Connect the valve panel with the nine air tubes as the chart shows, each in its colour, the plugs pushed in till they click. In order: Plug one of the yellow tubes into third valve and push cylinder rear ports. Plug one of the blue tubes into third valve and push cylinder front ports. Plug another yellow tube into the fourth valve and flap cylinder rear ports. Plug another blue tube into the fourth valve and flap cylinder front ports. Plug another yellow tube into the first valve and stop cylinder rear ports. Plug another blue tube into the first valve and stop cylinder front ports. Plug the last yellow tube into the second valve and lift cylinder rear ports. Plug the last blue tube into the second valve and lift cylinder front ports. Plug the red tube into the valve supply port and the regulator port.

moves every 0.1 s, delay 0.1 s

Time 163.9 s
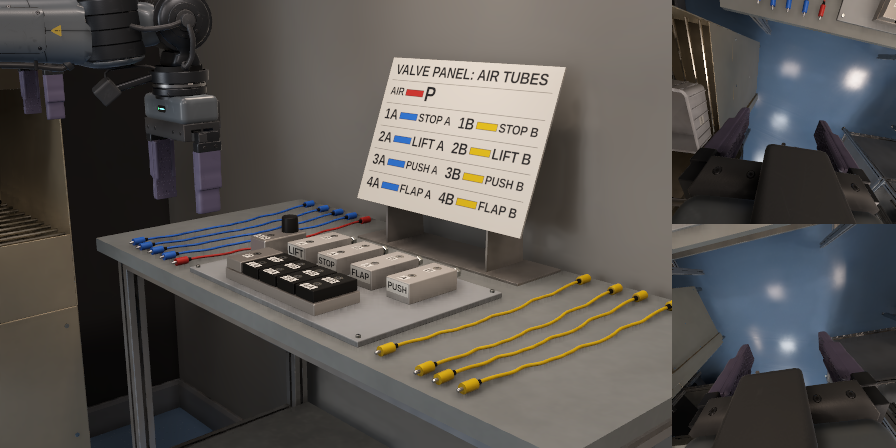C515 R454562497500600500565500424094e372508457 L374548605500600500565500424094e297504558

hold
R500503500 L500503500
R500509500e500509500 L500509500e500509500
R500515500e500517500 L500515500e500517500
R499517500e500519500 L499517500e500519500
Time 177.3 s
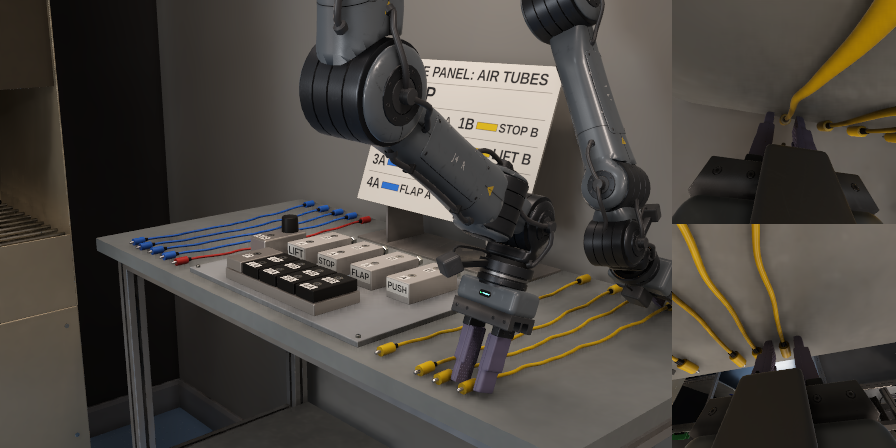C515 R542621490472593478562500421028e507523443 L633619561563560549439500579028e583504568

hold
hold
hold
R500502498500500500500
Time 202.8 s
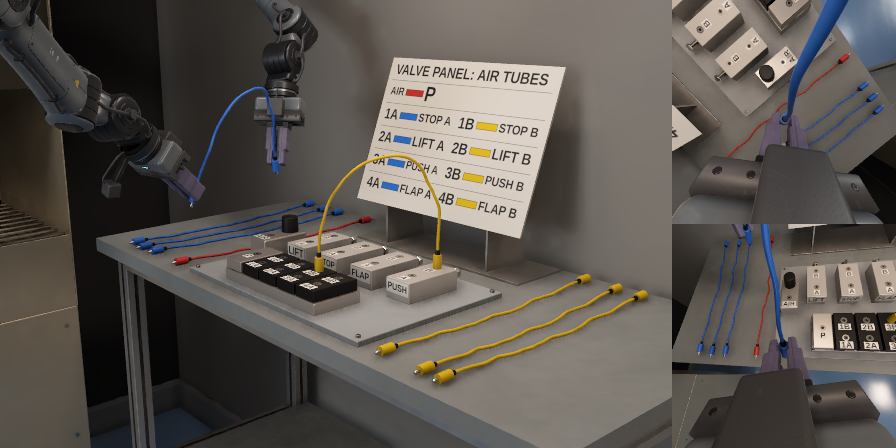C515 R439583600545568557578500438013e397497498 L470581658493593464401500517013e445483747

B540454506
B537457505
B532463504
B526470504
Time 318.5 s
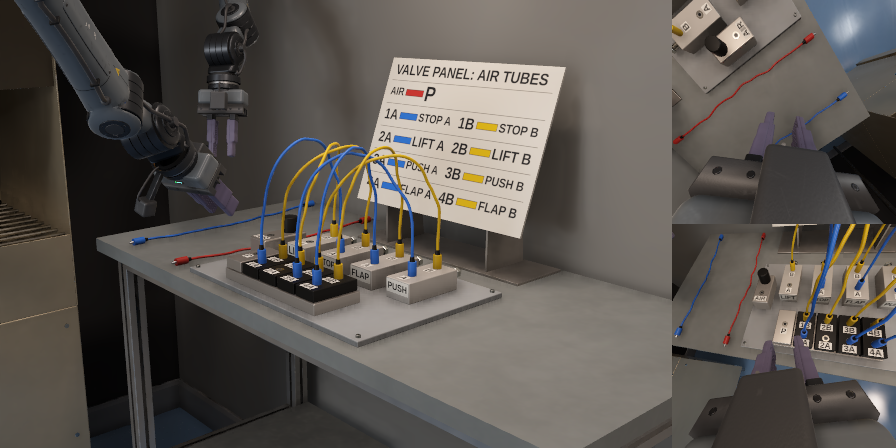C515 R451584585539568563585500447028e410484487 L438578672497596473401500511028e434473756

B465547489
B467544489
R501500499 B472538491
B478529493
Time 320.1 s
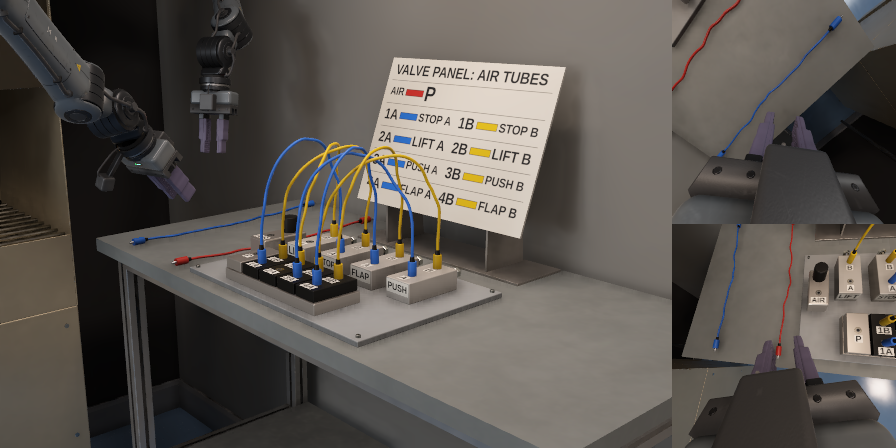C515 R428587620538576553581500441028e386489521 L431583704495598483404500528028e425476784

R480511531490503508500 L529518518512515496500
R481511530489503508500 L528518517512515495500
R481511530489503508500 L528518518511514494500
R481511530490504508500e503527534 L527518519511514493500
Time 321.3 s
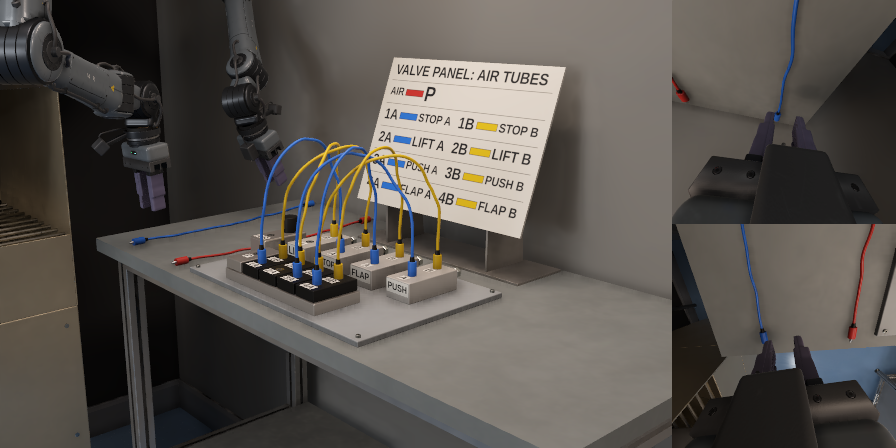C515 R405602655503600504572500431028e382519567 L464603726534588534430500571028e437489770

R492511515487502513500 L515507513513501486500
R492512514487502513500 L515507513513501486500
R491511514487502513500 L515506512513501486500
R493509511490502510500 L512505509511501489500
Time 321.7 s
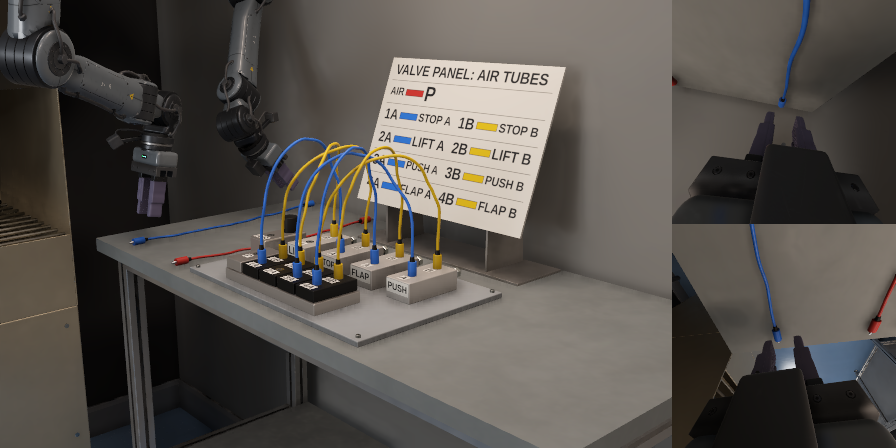C515 R401607662483597484570500428028e379522589 L471606732551571549431500572028e447493759

R495506508493501507500 L509503506507501492500
R497503503496500504500 L504502503504501496500
hold
hold
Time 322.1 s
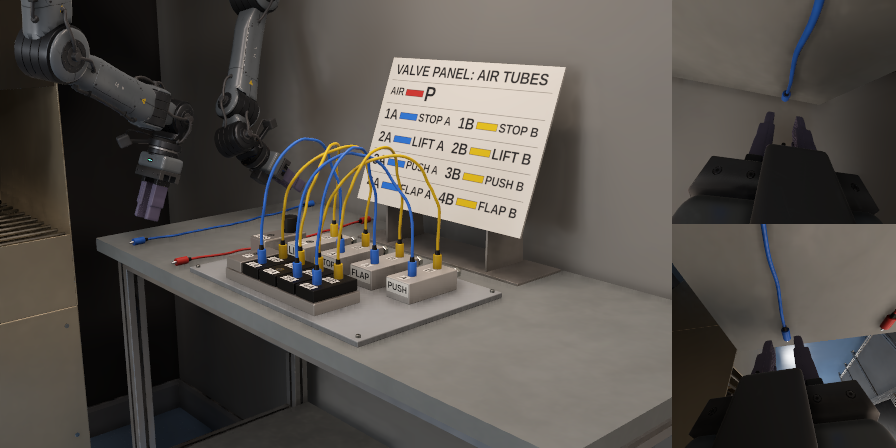C515 R399609665474593475569500428028e381521602 L474608735559560555432500573028e451497750

R500500500
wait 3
L499501500
hold
hold
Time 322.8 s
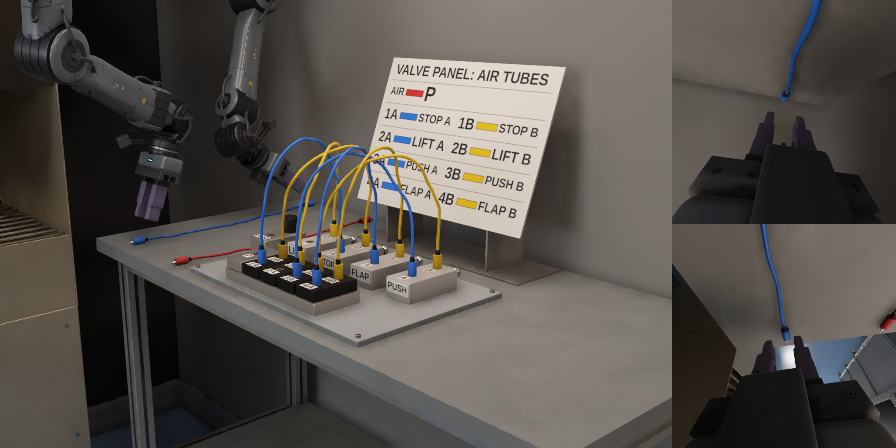C515 R399609665474593475569500428028e381521602 L474608734558560555432500573028e450497750

hold
R497509497 L507509507
R495519493 L513518513
R494522492 L514521514
R495520494 L512520510499500500500
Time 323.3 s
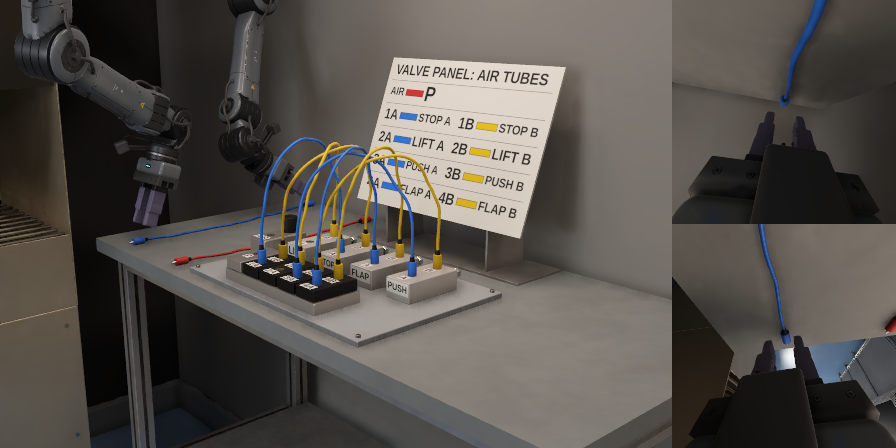C515 R398614663474593475569500428028e381521602 L476612738558560555432499573028e449499749

R497516496 L508516507
R498511498 L505511505
hold
hold
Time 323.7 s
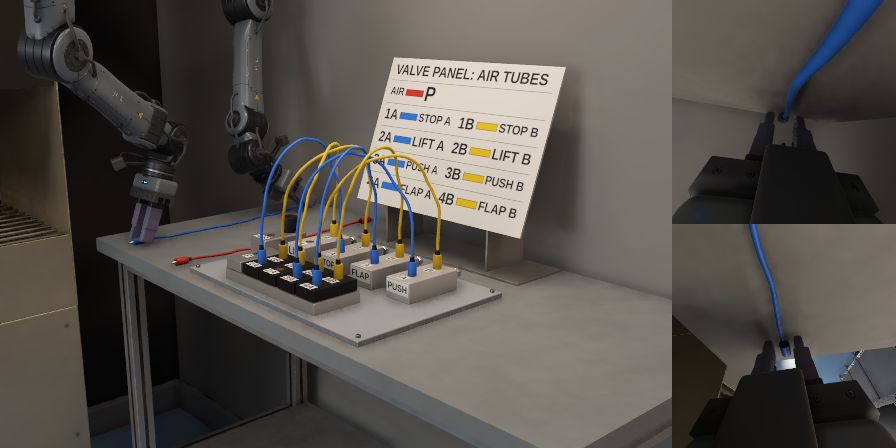C515 R397621661474593475569500428028e382521604 L480619741559560554432500573028e447503746

hold
R500501499500500500472 L500501500500500500472
hold
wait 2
L501501500
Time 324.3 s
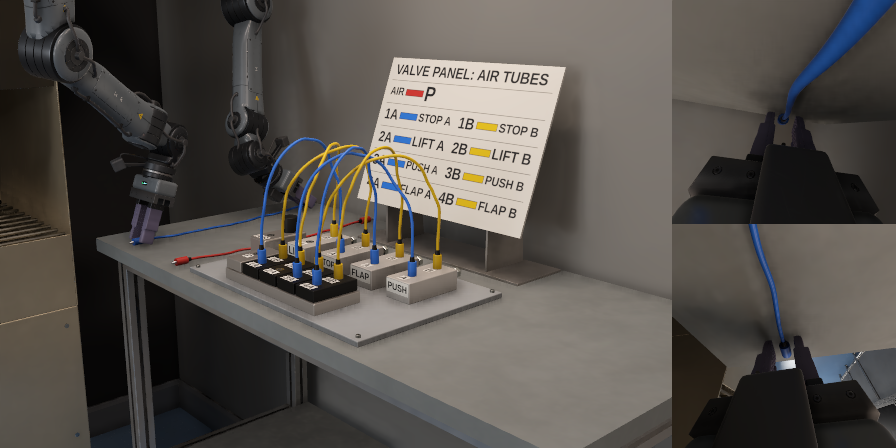C515 R397621661474593475569500428028e382521604 L480619741559560554432500573020e447503746

hold
hold
hold
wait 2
R499493499503500497500 L499493498496500504500
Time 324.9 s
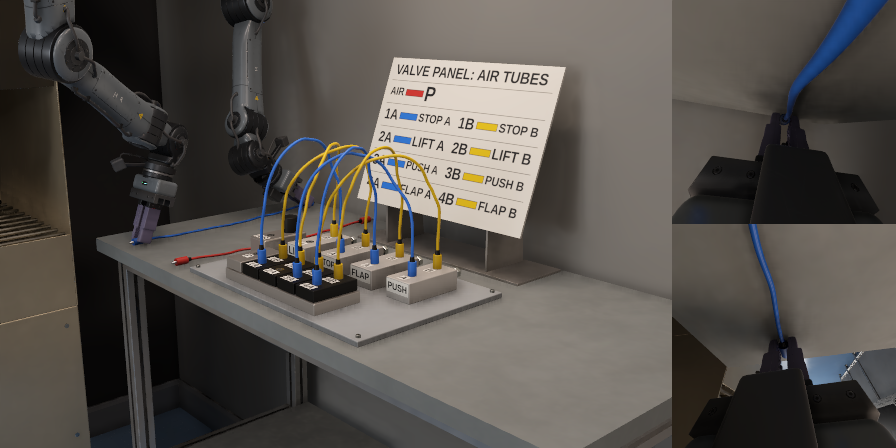C515 R397621661474593475569500428013e382521604 L480619741559560554432500573014e447503746

R499484497507500493500 L496485495493499508500
R499477495509501490500 L492478492490498510500
R499475492510501489500 L489475489488497512500e495473538
R500477489510500489500 L489477486487495513500e486478535
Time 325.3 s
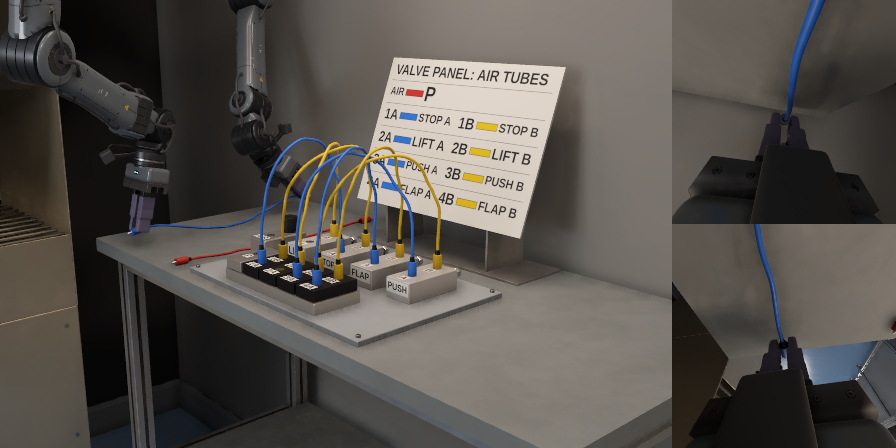C515 R396613659485598485569500427013e378522592 L477612738549573548430500572014e448496756

R503480486510500490500 L489481484487493512500
R504484484509501491500 L487484484487492511500
R505486483508501491500 L487486484488492511500
R506487483508500491500 L487487484488491511500
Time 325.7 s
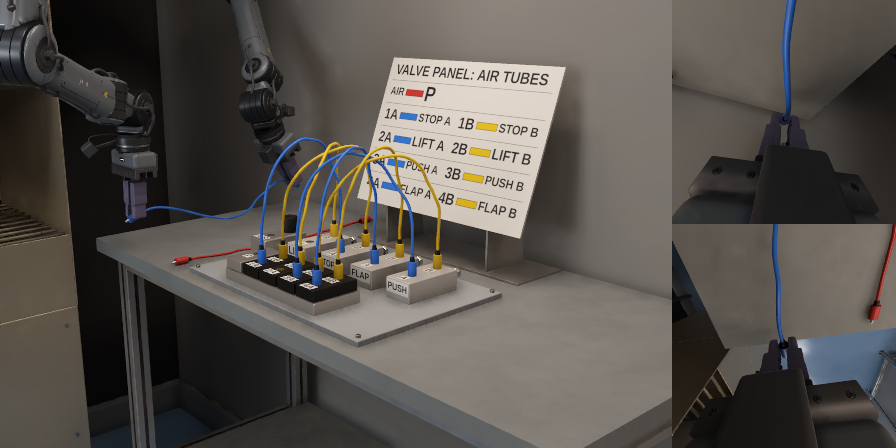C515 R397605653499600500568500427013e378520573 L472604731531588536423501564014e440489769

R507488481508500492500 L487488483487490510500
R506489482507500492500 L485488483486490510500
R506489482507501492500 L485488483486491509500
R509489481508501491500 L485489483486490509500
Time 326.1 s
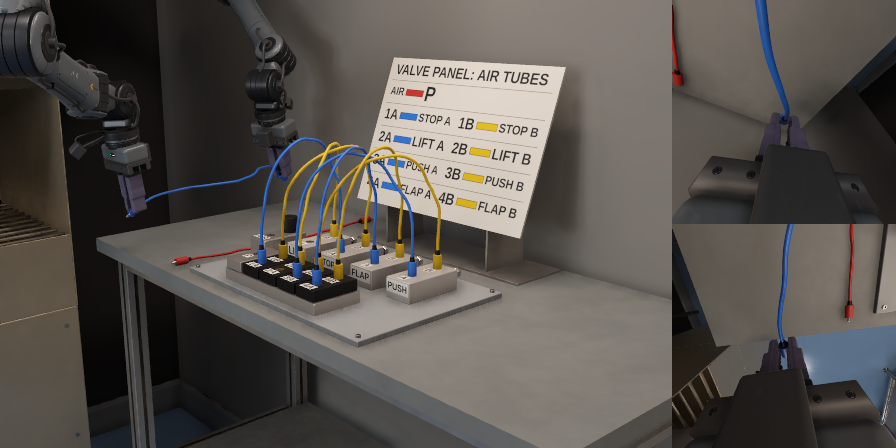C515 R400600645512599511568500427013e384516557 L466598724513597520415501553014e434488772

R511489480508500491500 L484489480486490508500
R515488479508500491500 L482487478486490507500
R519488479509501491500e507482471 L480486476486489506500
R527489477509501490500 L477485472487488506500
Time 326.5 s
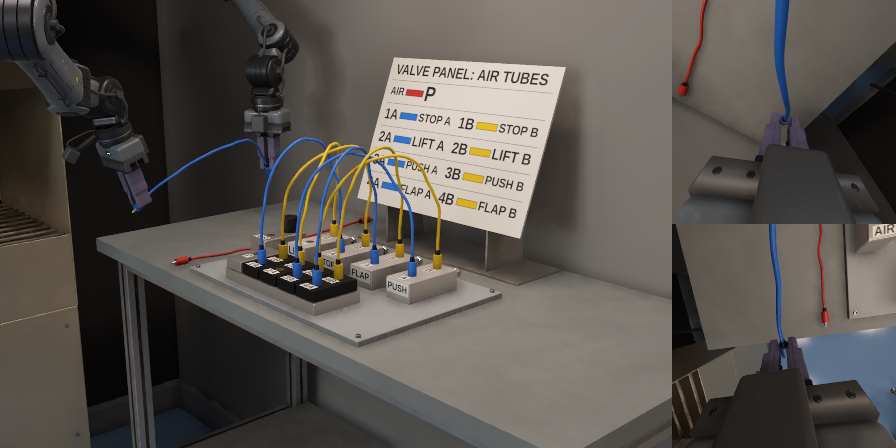C515 R406594636525594523567500426013e388509544 L458592715500600500408500539014e431486775

R533490475509501489500 L476484468487487505500
R537489474510501488500 L474483467487486503500e491493508
R538489474511500488500 L473483466487486503500
R539489473510500489500 L473482466487487502500
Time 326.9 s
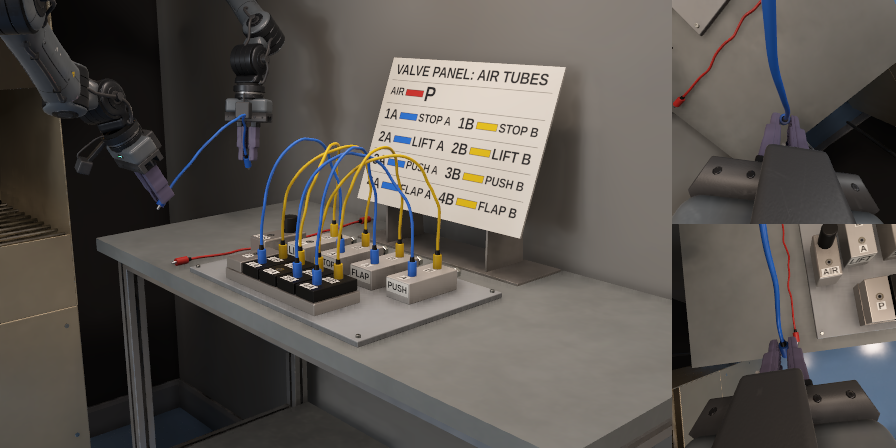C515 R420589625541584536566500425013e390500531 L447585701496598480402500519014e428483779

R538490473509501489500e505479482 L473483466487487501500
R530492479508501491500 L477486473490489501500
R522495486506500493500 L484490481493492500500
R512497493503500496500 L492495490496496500500
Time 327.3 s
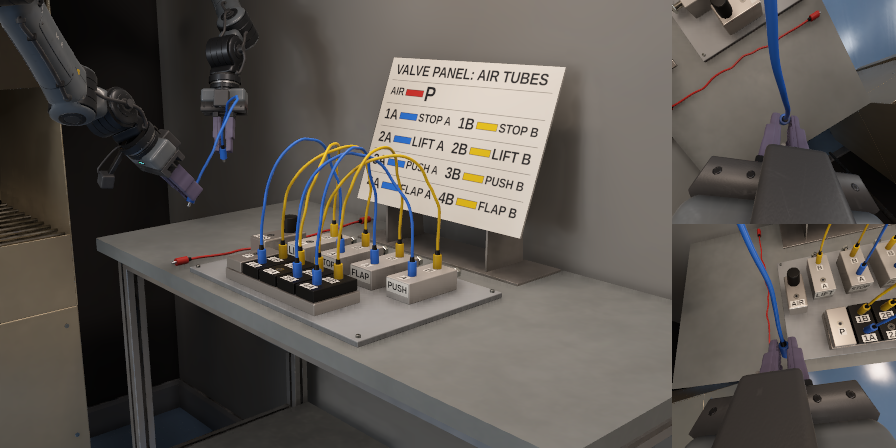C515 R435586615552572545566500425013e392491523 L437578688499593464400500501014e422482782

R504499497 L497499498498499500500
hold
hold
L500500500
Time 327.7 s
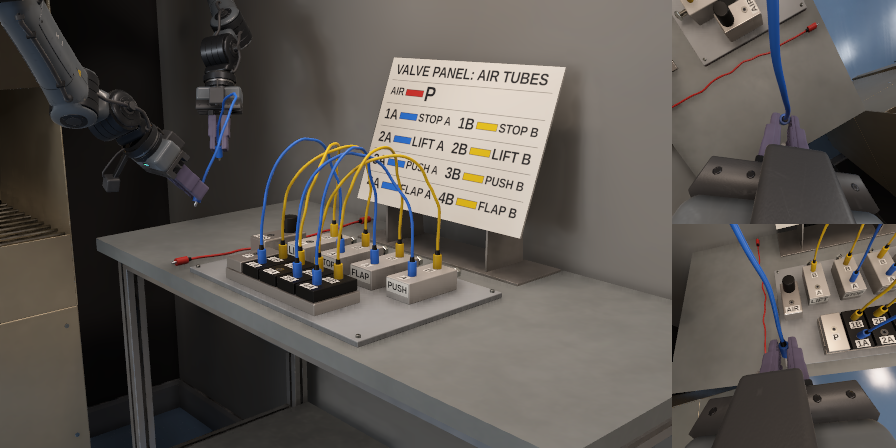C515 R437585614554570547566500425013e392490522 L436578687500592461400500499014e420481782

B501499501
B504491507
B509478518
B515465530
B520456539
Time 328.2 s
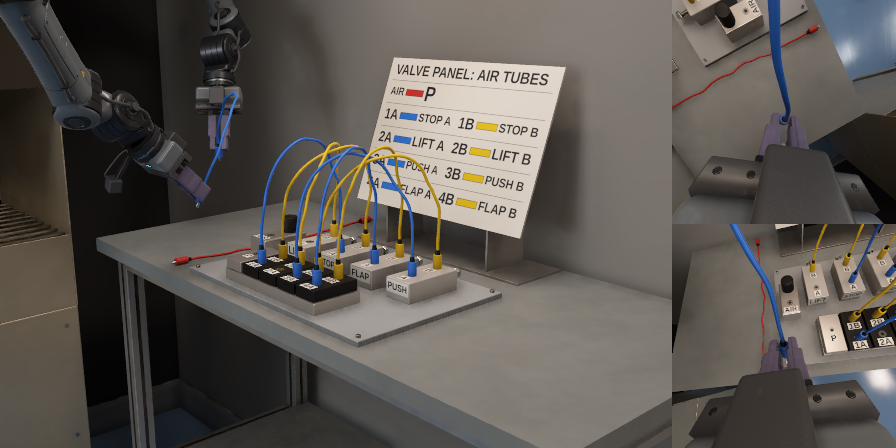C515 R439585612553570548567500426013e396490518 L436578684501592461400500497014e418481779

B522452542
B521455539
B517463532
B511476522
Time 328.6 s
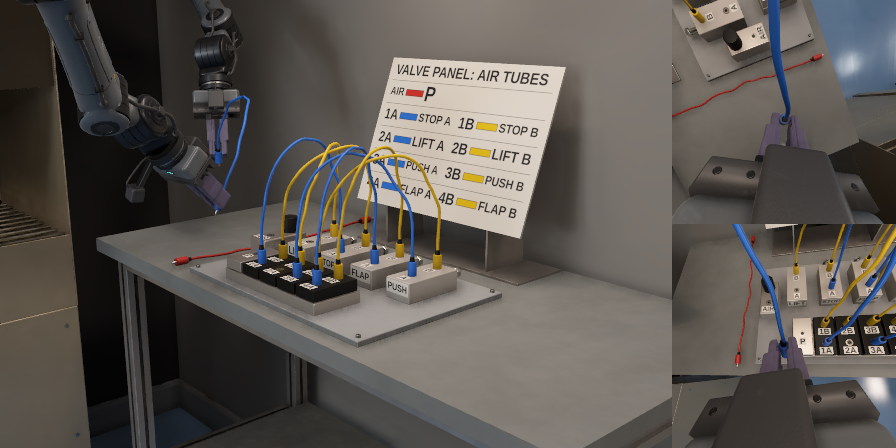C515 R450585596547570554576499435013e419490499 L438578668506592462401500485014e409481761

B505490509
hold
hold
hold
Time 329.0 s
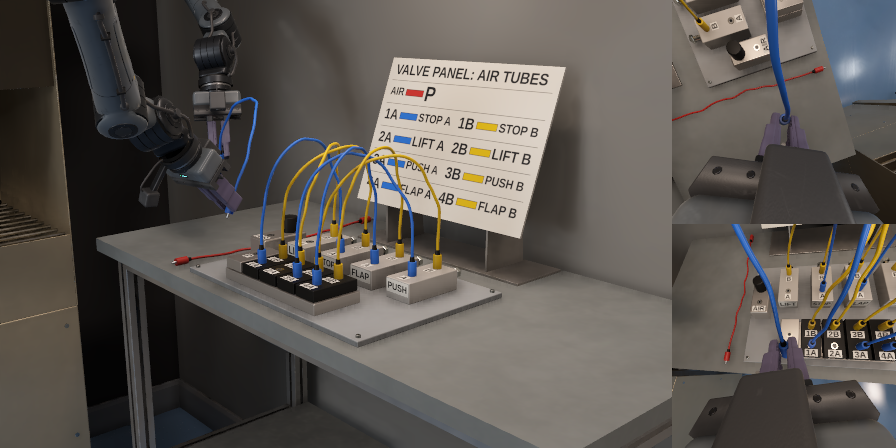C515 R454585592544570556578500438013e427490494 L440578663507592462402500481014e407481755

hold
R500500500
hold
hold
R504501493502501498500 L511503492498496500500
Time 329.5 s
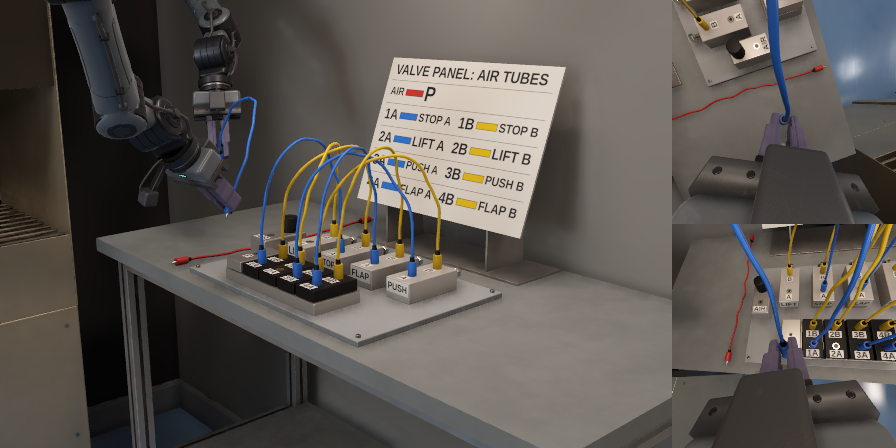C515 R454585593545570556578500438013e426490494 L439578664507592462402500481014e406481755

R509503486505503496500 L523506482496492499500
R513504479507505494500 L533509473495489498500
R515505477508505493500 L539510469494486498500
R516506476508505492500 L541513468493485497500
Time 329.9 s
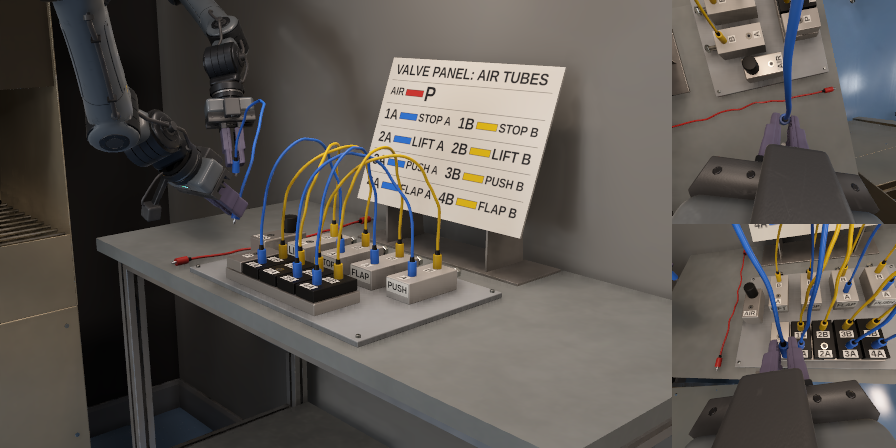C515 R458587586552563558575500434013e425489493 L450581655514590458405500468014e408488750

R516506475508506492500 L540516468494486497500
R515506476508506492500 L539518469494487497500
R514506478508506492500 L539520469495488496500
R512506485507505493500 L537521469495488496500
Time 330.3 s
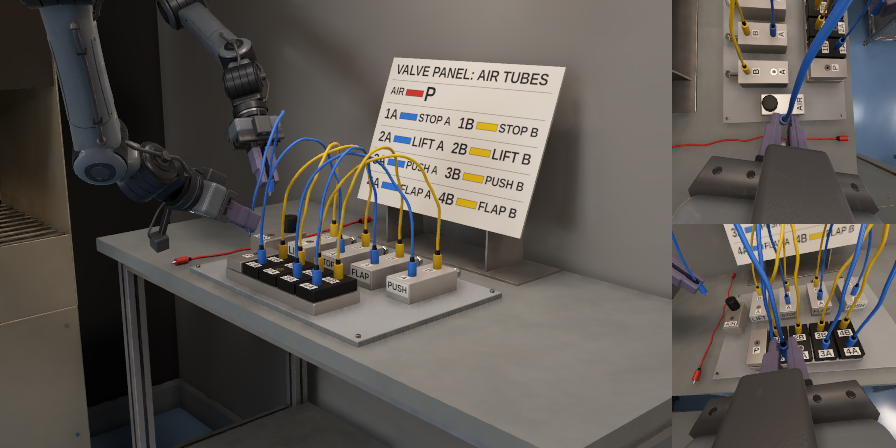C515 R465589575563548560569499428013e421491494 L468588641527584454414499449014e411502737

R508506491506504494500 L534520469496488497500
R505504497505503495500 L526517474497491497500
R503503500503502496500 L517512480498494498500
L508507490499497499500
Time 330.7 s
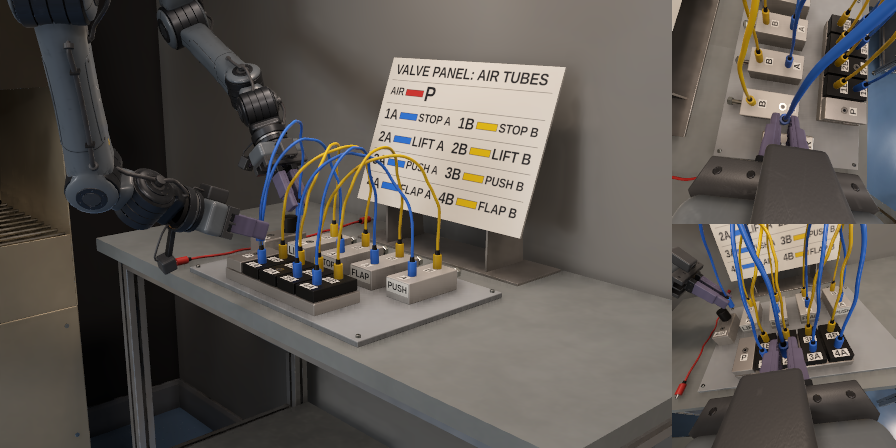C515 R469591572570537561565500424013e418497499 L481596628537580454422500437013e414512722

L503502498
hold
hold
hold
hold
